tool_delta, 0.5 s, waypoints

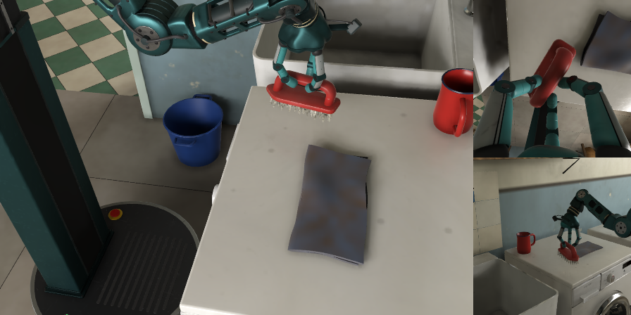R 88 684 902, 0 100 0, -52 0 -86, 28, tips 0 -28 153, 16 9 152, -18 10 151. Camera 807, -5 70 71, 100 7 0

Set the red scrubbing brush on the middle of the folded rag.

R549559485500500549485t500513495i492490495m504495497
